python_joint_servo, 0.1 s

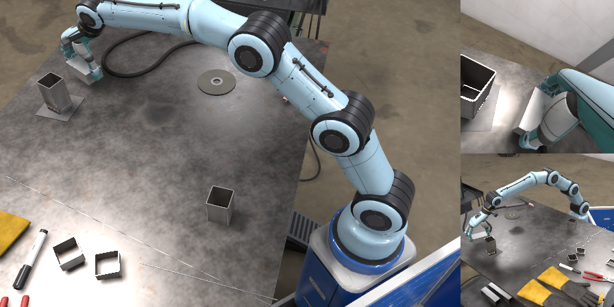R joints -33 35 11 54 -11 44 19, 1008 489 907, -1 0 -100, 94 35 -1, 88, tips 19 1 149, 25 107 149, 5 107 149, -15 101 145, -33 104 130. Camera -90 616 1723, 56 -32 -76, -49 -87 0
arm.servo_j([-0.584, 0.617, 0.195, 0.944, -0.194, 0.771, 0.326])
arm.gripper.move(0.088)
arm.move_thumb(0.019, 0.001, 0.149)
arm.move_index(0.025, 0.107, 0.149)
arm.move_middle(0.005, 0.107, 0.149)
arm.move_ring(-0.015, 0.101, 0.145)
arm.move_little(-0.033, 0.104, 0.130)

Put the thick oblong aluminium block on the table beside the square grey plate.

arm.servo_j([-0.584, 0.616, 0.204, 0.952, -0.199, 0.748, 0.333])
arm.gripper.move(0.074)
arm.move_thumb(0.020, 0.037, 0.147)
arm.move_index(0.025, 0.085, 0.148)
arm.move_middle(0.005, 0.094, 0.148)
arm.move_ring(-0.014, 0.100, 0.145)
